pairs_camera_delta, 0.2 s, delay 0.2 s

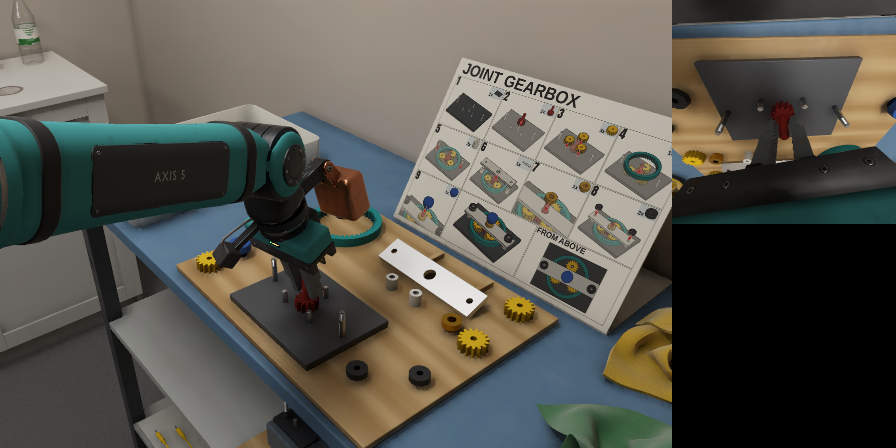R -41 84 892, 20 70 69, -77 -32 55, 19. Camera 591, -1 -86 -51

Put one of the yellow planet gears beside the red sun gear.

position x=-4 y=-38 z=-21
